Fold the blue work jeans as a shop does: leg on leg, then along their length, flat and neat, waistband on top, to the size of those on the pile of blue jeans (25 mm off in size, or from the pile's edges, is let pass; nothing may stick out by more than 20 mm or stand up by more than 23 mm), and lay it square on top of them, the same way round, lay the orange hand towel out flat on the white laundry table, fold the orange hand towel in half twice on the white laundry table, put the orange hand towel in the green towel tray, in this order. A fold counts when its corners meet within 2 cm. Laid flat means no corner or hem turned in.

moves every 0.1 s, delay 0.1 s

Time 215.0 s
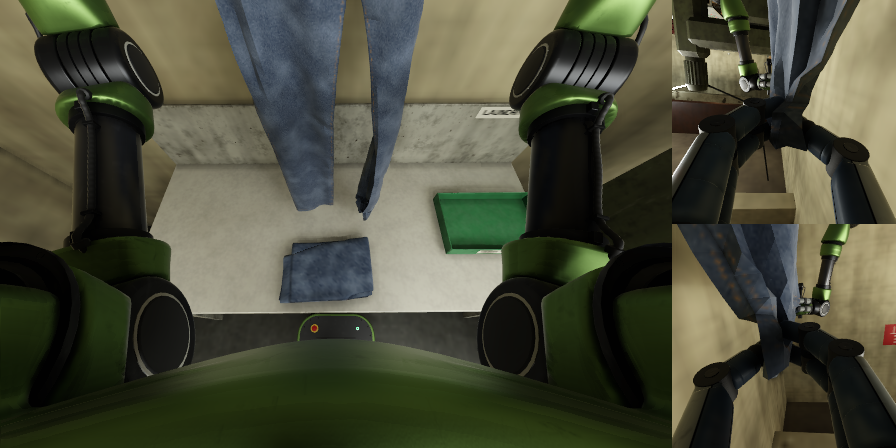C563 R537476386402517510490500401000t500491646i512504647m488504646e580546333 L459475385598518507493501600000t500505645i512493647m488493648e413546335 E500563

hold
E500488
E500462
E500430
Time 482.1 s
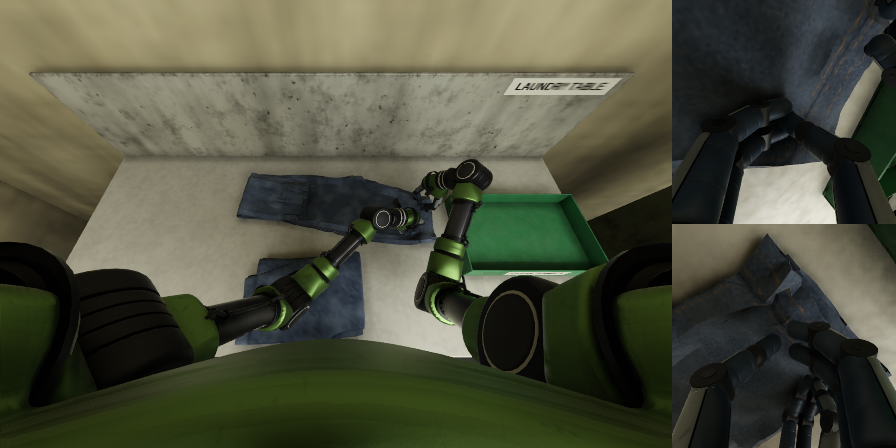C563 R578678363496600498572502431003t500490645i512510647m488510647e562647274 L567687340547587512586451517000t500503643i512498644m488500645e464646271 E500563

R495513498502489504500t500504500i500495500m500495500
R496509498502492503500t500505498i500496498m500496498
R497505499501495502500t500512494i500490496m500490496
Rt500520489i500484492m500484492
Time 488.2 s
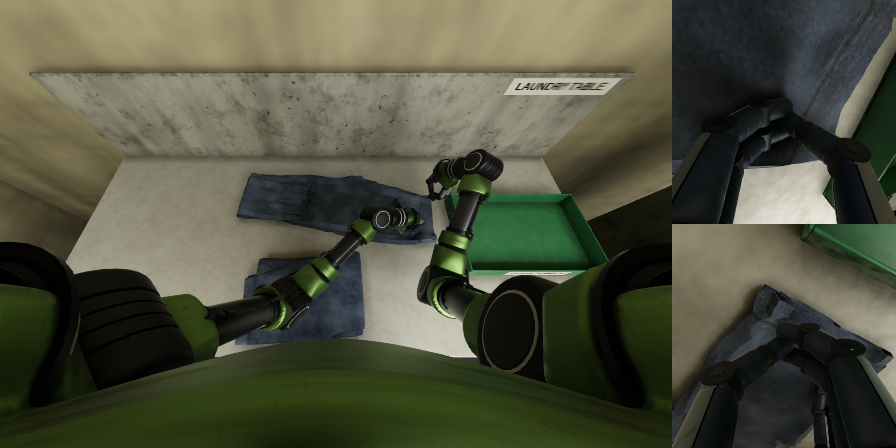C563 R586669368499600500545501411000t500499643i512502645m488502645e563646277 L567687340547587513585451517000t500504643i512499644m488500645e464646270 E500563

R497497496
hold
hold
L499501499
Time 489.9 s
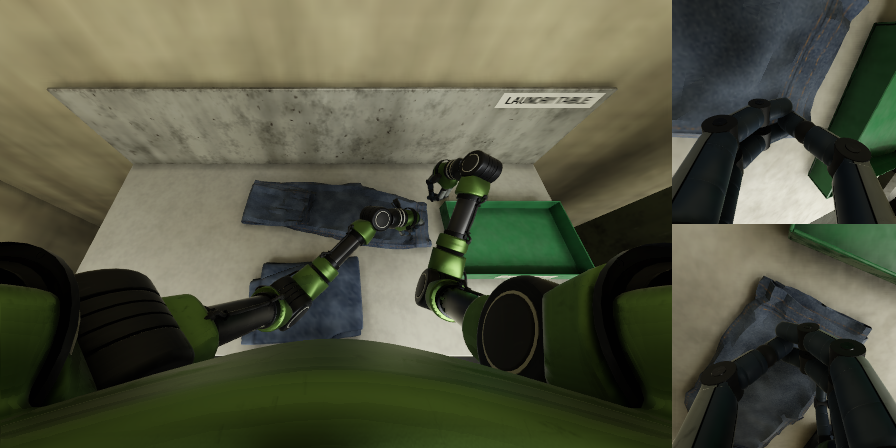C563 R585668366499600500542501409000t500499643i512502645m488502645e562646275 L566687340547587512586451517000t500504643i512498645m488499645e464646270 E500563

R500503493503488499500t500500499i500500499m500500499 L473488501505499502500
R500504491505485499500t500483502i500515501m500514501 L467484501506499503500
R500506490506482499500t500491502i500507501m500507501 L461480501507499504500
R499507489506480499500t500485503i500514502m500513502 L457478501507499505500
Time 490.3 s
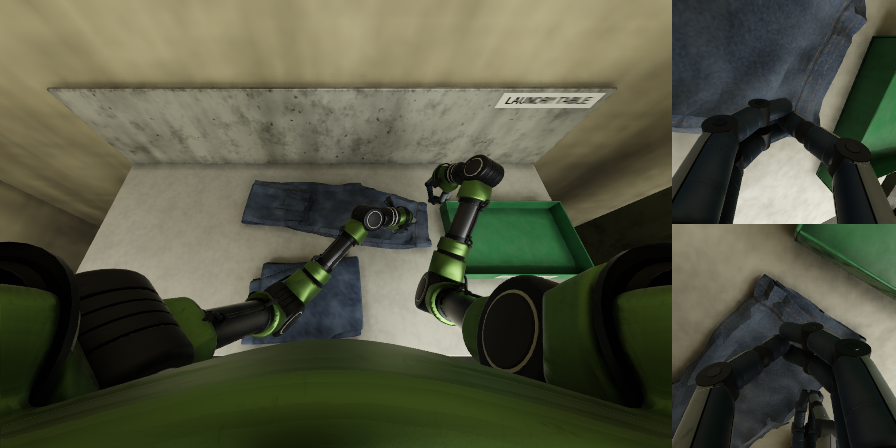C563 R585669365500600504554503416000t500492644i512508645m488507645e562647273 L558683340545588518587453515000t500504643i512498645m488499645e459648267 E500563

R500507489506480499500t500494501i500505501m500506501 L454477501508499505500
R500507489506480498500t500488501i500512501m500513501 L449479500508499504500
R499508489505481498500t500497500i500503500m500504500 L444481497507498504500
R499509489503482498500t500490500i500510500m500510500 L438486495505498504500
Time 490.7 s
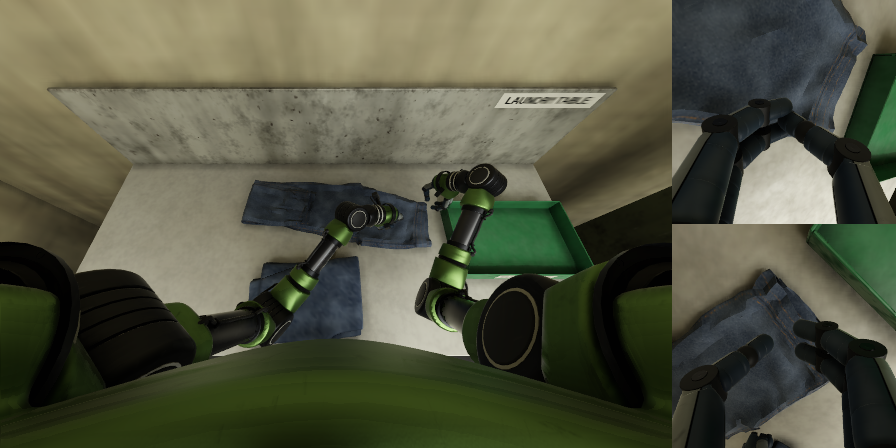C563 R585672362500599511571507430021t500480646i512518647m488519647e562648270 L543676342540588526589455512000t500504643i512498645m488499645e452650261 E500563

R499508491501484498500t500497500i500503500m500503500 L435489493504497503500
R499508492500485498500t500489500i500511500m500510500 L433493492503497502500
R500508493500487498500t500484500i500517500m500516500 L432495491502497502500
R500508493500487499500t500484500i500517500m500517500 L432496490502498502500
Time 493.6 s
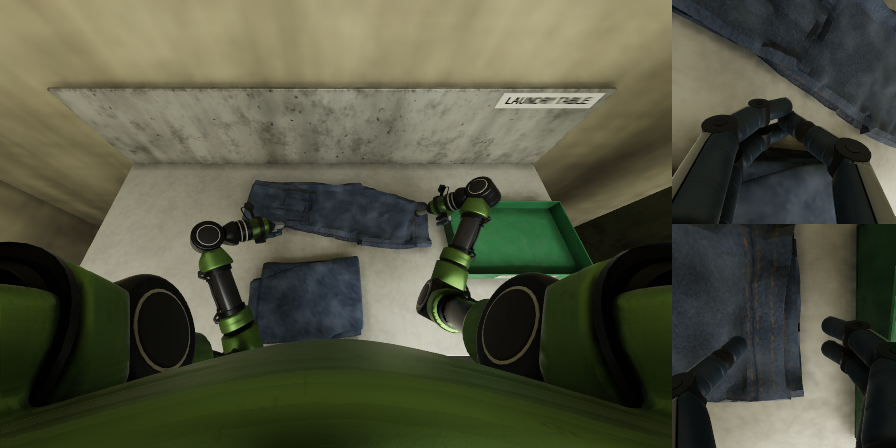C562 R586689352499600510600502491065t500458646i512541647m488541647e563648269 L447669332527587541591463519000t500503643i512498645m488499645e447650230 E500563

R500518499498500503500
R501516499498500503500
R501514499498500503500
R501511499
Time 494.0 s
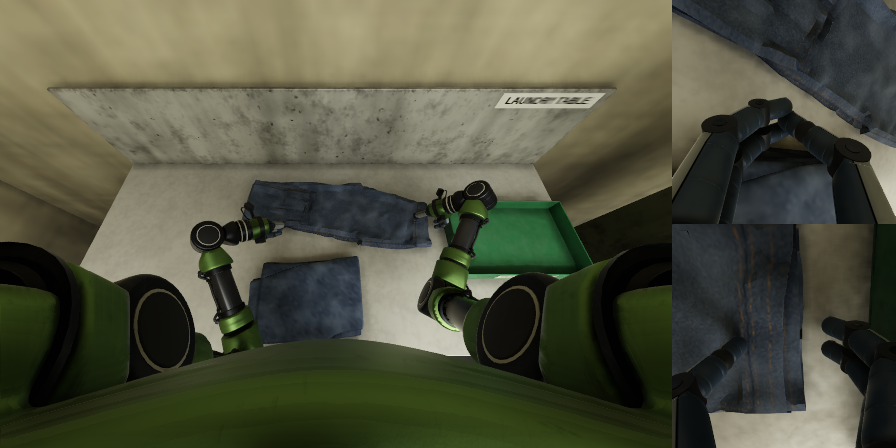C563 R586695352495600507599505491065t500458646i512541647m488541647e564648270 L447669332527587541591463519000t500503643i512498645m488499645e447650230 E500563

R501508499
hold
hold
hold
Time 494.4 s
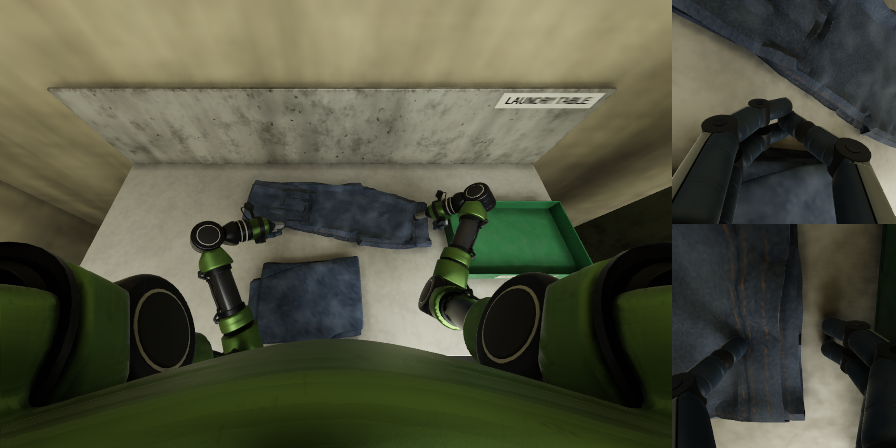C562 R586697352494600506599507491066t500458646i512541647m488541647e565647271 L447669332527587541591463519000t500503643i512498645m488499645e447650230 E500563

hold
R499501499
hold
R499501499500500501500
hold
R500502499t500499499
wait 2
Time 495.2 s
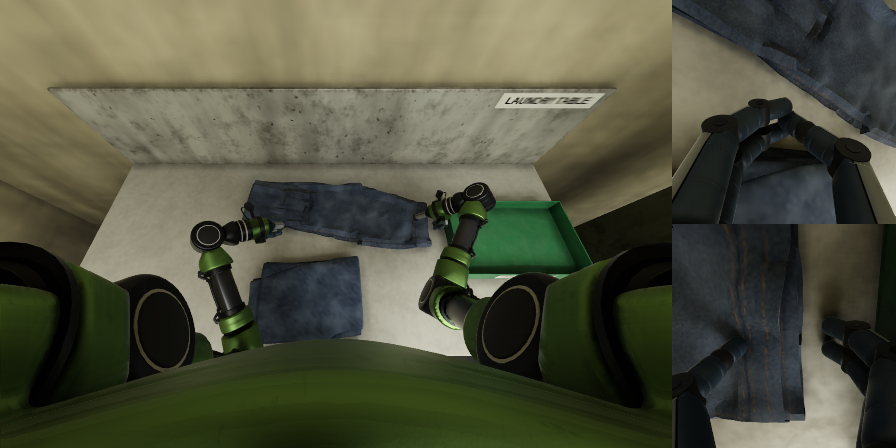C562 R586697352494600506599507491066t500458645i512541647m488541646e565647271 L447669332527587541591463519000t500503643i512498645m488499645e447650230 E500563

R499501499t500504500i500496500m500496500 L500500499
R497501500t500505500i500495499m500495500
R494501500t500509501i500491500m500491501
R492501500t500505501i500495500m500490501
R491500499t500508500i500492500m500492500
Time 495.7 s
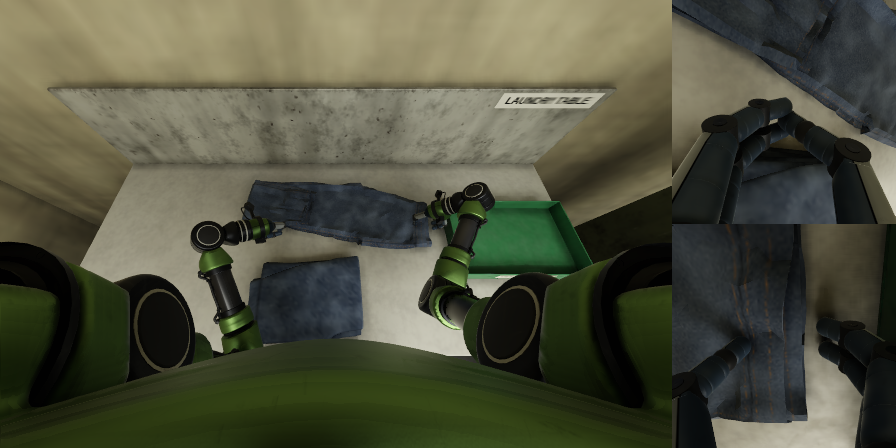C562 R585697352494600506599507491056t500463645i512535647m488537646e565647271 L447669332527587541591463519000t500503643i512498645m488499645e447650230 E500563

R490500499t500510500i500495500m500489500
R490500500i500491500
R491500500500500500500t500511500i500489500m500488500
R491500500t500506498i500494499m500495499
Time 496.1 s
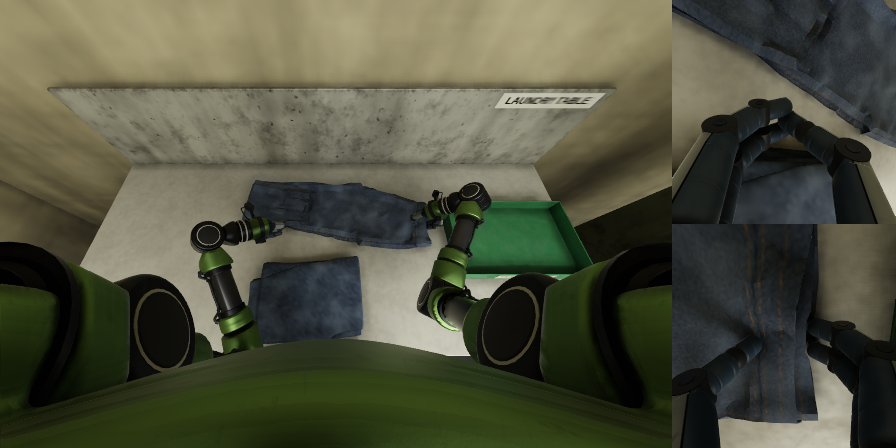C562 R582697352494600506599507491038t500472646i512528647m488527647e564648270 L447669332527587541591463519000t500503643i512498645m488499645e447650230 E500563

R491500500t500514496i500489497m500489497
R491500500t500518493i500485495m500486495
R491500500
R492500500t500511496
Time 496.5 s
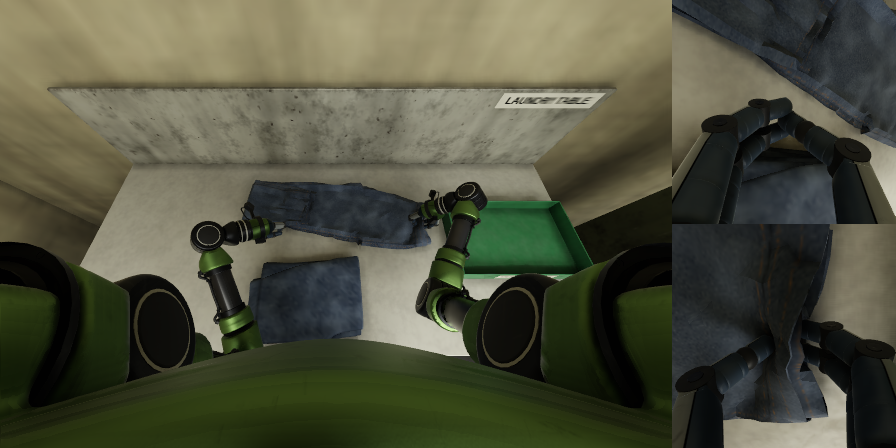C562 R580697353494600506599507491015t500485642i512517644m488517644e563648270 L447669332527587541591463519000t500503643i512498645m488499645e447650230 E500563

R494501499t500508498i500492498m500492498
R496501499m500492498
Rt500507498m500491498
Rt500508498i500492498
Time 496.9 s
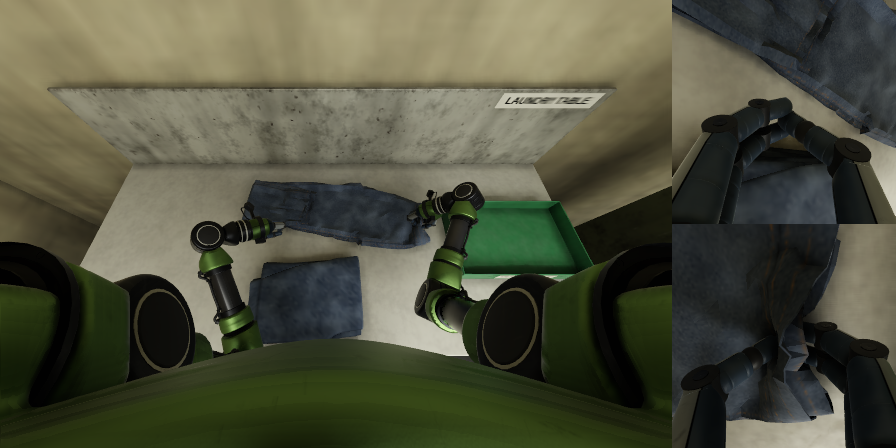C562 R578697353494600506599507491009t500489641i512514644m488516645e562648269 L447669332527587541591463519000t500503643i512498645m488499645e447650230 E500563

R499501500m500490497
Ri500491498
R500502499t500508497i500491497m500489496
Rt500508497i500490497m500489497
hold
R500501499
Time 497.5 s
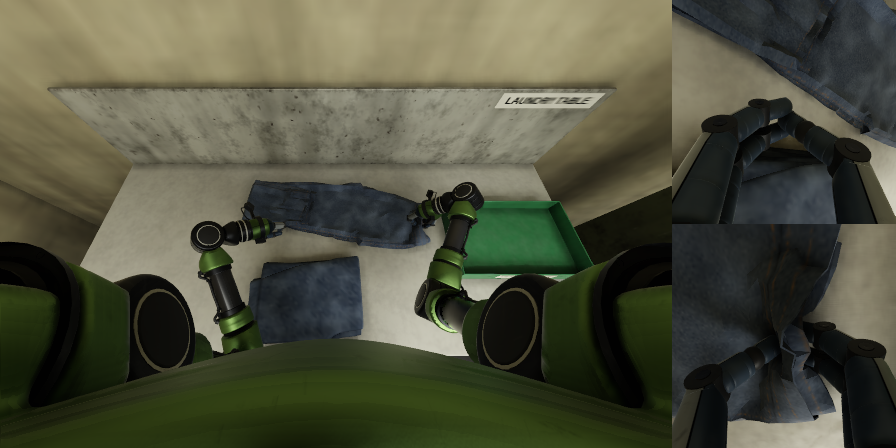C562 R578698353494600506599507491006t500490642i512513645m488513645e562648269 L447669332527587541591463519000t500503643i512498645m488499645e447650230 E500563

Rt500509497i500490497m500491497
hold
R498499499501500500500 L498499500
R496495498502500500500t500510496i500490496 L495500501
R493488498504500501500m500490496 L491500502
R489480498506499502500i500489496 L487501504
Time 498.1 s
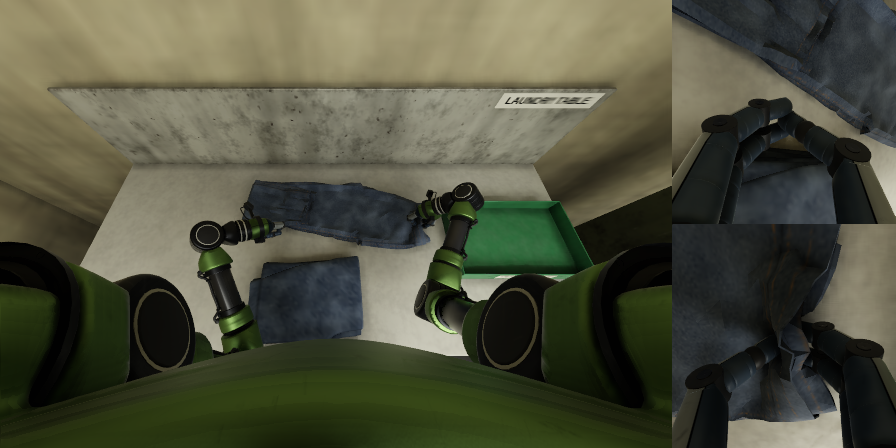C562 R577697353494600507599507491005t500491642i512513645m488512645e562648269 L447669332527587541591463519000t500504643i512498645m488499645e447650230 E500563

R486472499508499502500 L482501506500500501500
R482464499510499502500 L478502507
R479460499512499502500 L475502508499500501500
R476459499512499503500 L474501509
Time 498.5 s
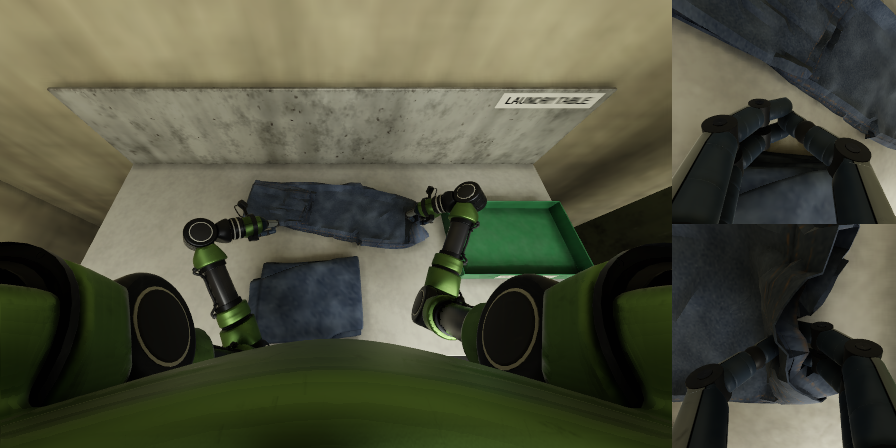C563 R572688353492598516599510492004t500491642i512512645m488512645e560650265 L441669334527587541591463519000t500503643i512498645m488499645e446651234 E500563

R473461500511499502500 L475502509499501500500
R469463501510500501500t500510496 L475501507500502500500
R466466502509500499500 L476502507501503500500
R464468502509501498500 L477502506501504500500
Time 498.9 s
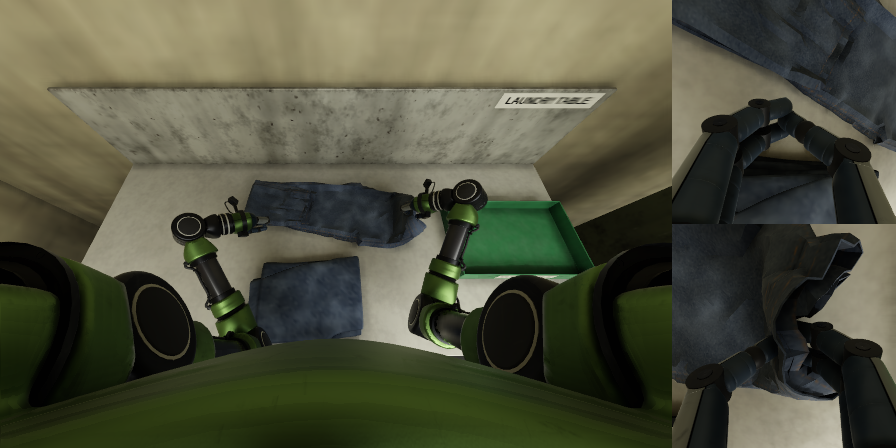C563 R564675353490595528599512494004t500490642i512512645m488512645e557651260 L433670337527588540591463518000t500503643i512498645m488499645e444652241 E500563

R462469502508501498500 L478501506501504500500
R461469502508501498500 L478501506501504500500
R461469502508501498500 L478501506501504499500
R461469503509500497500 L478501506501504499500
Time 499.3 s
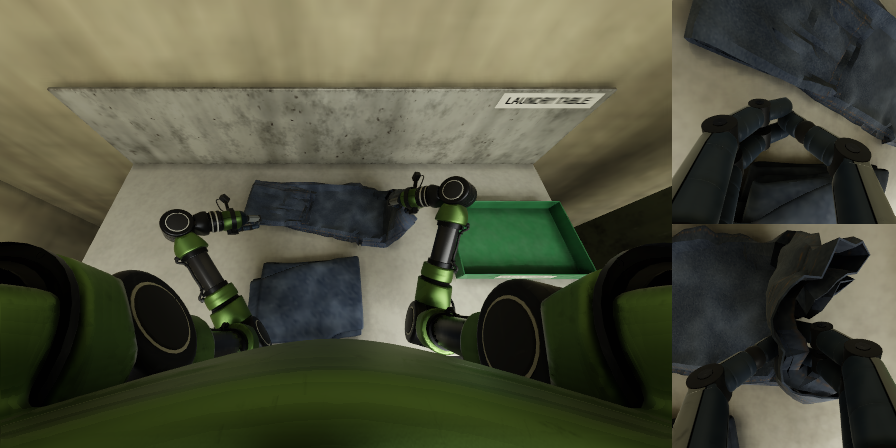C563 R552665355493593537599509494004t500491643i512512645m488512645e554651257 L426671340529587539592463513000t500503643i512498645m488499645e441652247 E500563

R460471503508501497500 L478501507501505499500
R459474502505501496500 L477500507501505500500
R459478501503502495500 L478500508501505500500
R462483502502503495500 L479499507501504500500
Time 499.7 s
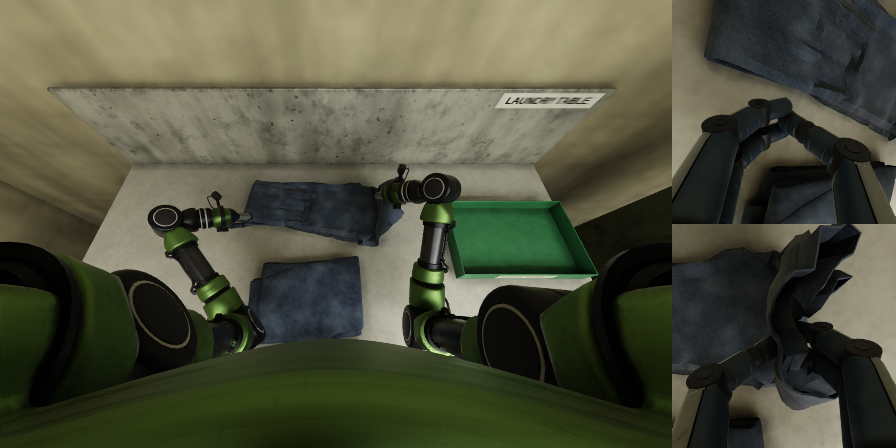C563 R539656356498590543600505493004t500491643i512511645m488512645e552651256 L418671342533586539592462508000t500503643i512498645m488499645e436652253 E500563

R468487501502502496500 L484499506501503499500
R476490501501502497500 L488500505
R484492500501501498500 L494500503501501500500
Ri500490496
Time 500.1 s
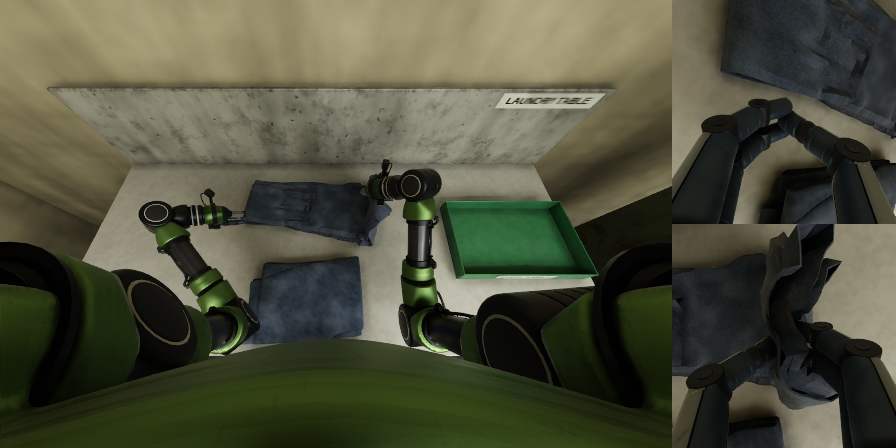C563 R529652357504589545600500491004t500491643i512511645m488512645e550651258 L413671345535586538592461505000t500503643i512498645m488499645e432651258 E500563

hold
hold
hold
hold
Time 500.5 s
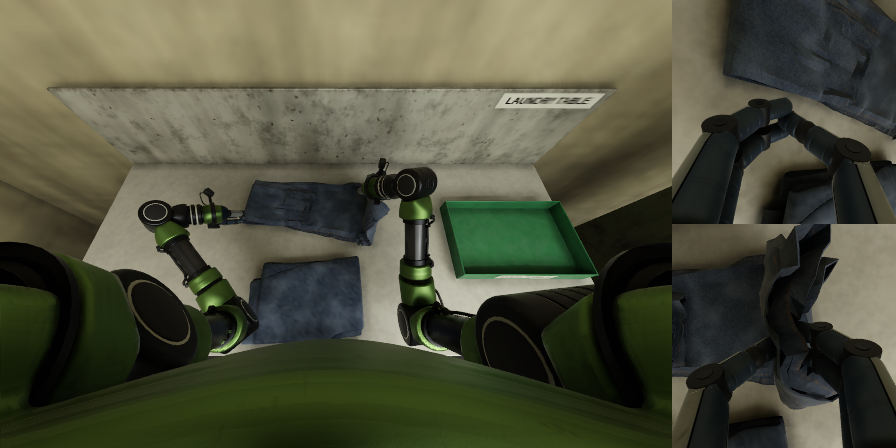C563 R527652357505589545600500490004t500491643i512511645m488512645e550651259 L413671345534585539592461504000t500503643i512498645m488499645e431651259 E500563

hold
R501500499
hold
hold
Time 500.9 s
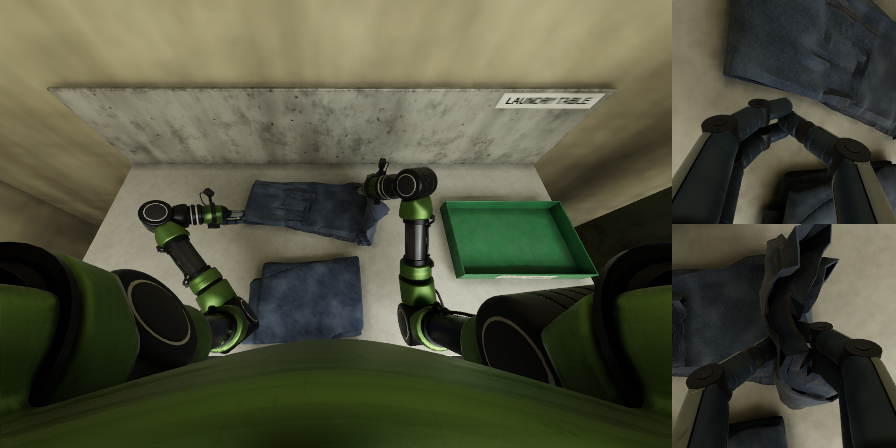C563 R527652357504589545600500491004t500491643i512511645m488512645e550651259 L413671345534585539592461504000t500503643i512498645m488499645e431651259 E500563

hold
hold
hold
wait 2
B500503500
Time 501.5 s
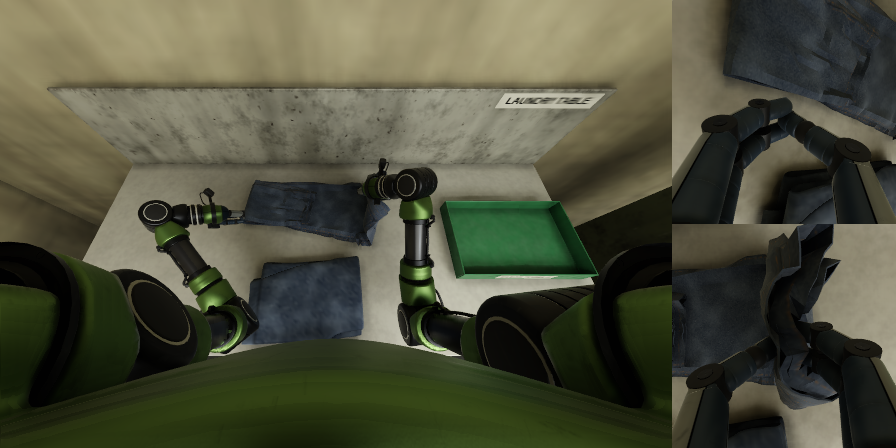C563 R527652357504589545600500491004t500491643i512511645m488512645e550651259 L413671345534585539592461504000t500503643i512498645m488499645e431651259 E500563

B500511500
B500524499
L497501499 B500537499
B500548499
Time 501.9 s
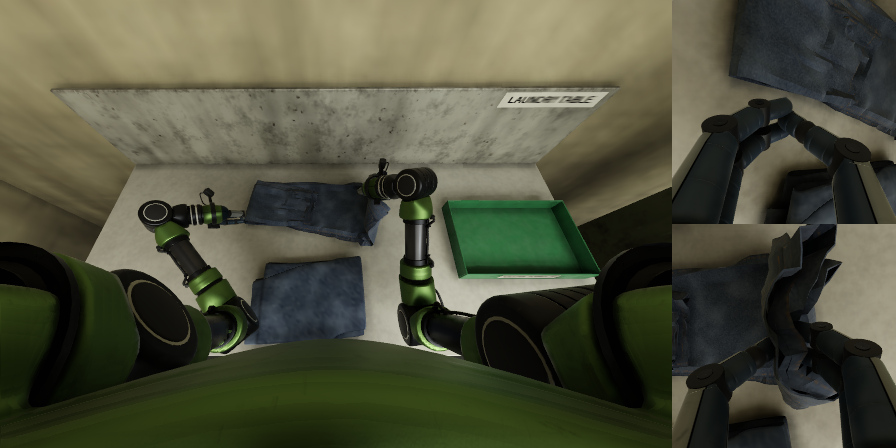C563 R526652357504589545600500491004t500491643i512511645m488512645e547651259 L412671345534586539592462504000t500503643i512498645m488499645e429651259 E500563

R495498499500500499500 B500555499
B500559498
B500561498
B500559499
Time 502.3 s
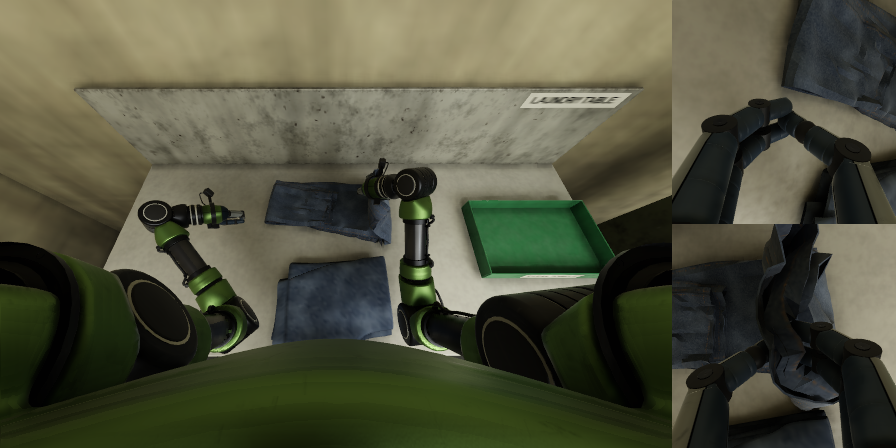C563 R527652357505589545600499491004t500491643i512511645m488512645e550651259 L413672345534585539592461504000t500503643i512498645m488499645e431651259 E500563

B500554499
B500547499
B501538499
B501526499
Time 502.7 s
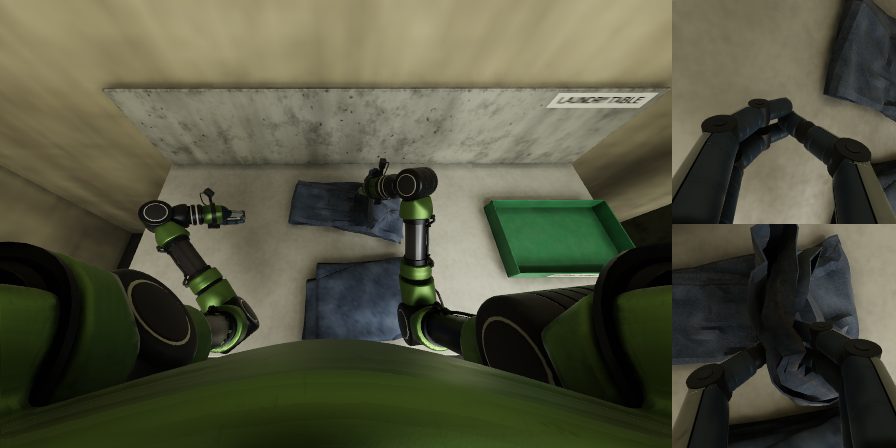C563 R528652357505589545600499491004t500491643i512511645m488512645e551651259 L413672345535585539592461504000t500503643i512498645m488499645e432651259 E500563

B500513499
hold
hold
hold
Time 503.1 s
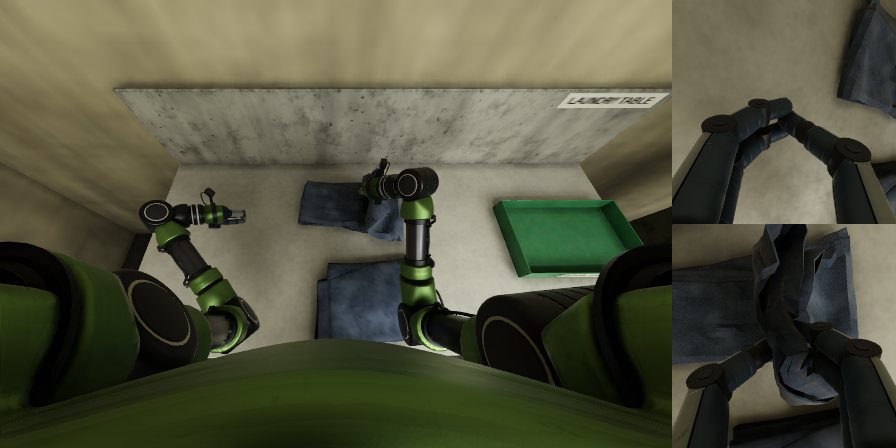C563 R529652357505589545600499490004t500491643i512511645m488512645e551651258 L414672345535585539592461504000t500503643i512498645m488499645e433651258 E500563

hold
hold
hold
hold
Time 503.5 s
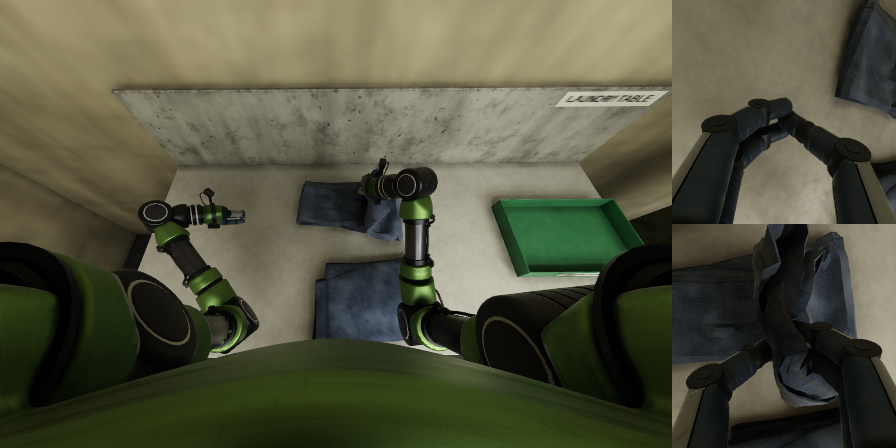C563 R527652357505589545600500491004t500491643i512511645m488512645e550651259 L413671345534585539592461504000t500503643i512498645m488499645e431651259 E500563

hold
hold
hold
hold
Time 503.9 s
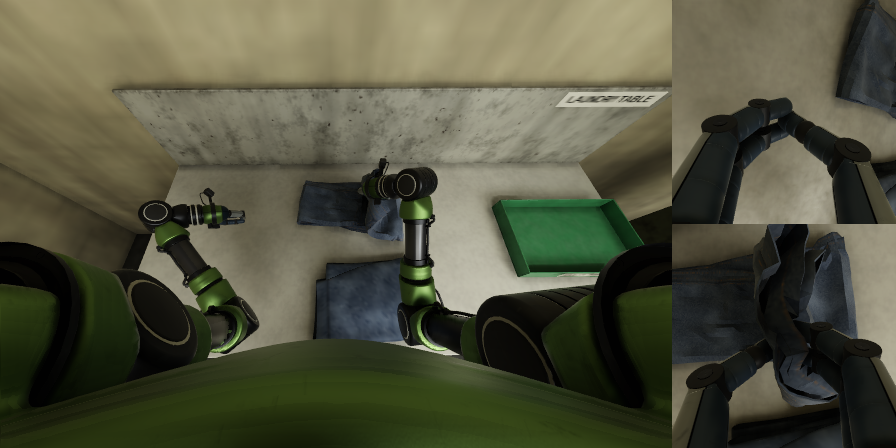C563 R527652357505589545600500491004t500491643i512511645m488512645e550651259 L413671345534585539592461504000t500503643i512498645m488499645e431651259 E500563

R496500500499501499500
R491502501499501497500
R485504504497502495500
R479505506497502494500
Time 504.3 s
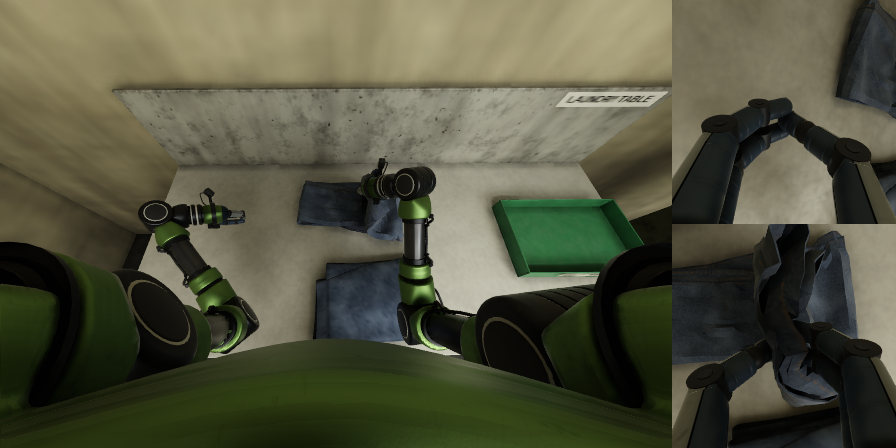C563 R526652357506590544599498490004t500491643i512511645m488512645e550651259 L413671345534585539592461504000t500503643i512498645m488499645e431651259 E500563

R472507509495503492500
R466509510494504491500
R463511510494505489500
R462512510493505489500
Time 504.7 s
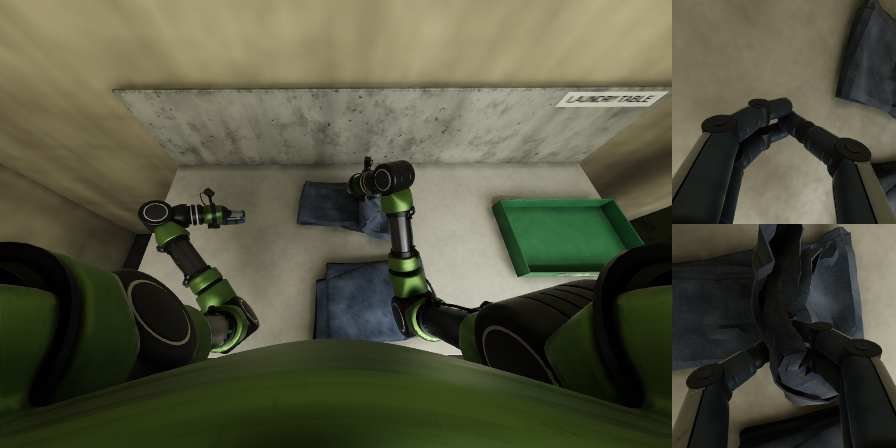C563 R518655360515591539599489487004t500491643i512511645m488512645e546650265 L413671345534586539592461504000t500503643i512498645m488499645e431651259 E500563

R462514509493505489500
R463515508493504490500
R464517506494503491500
R465518504494503492500
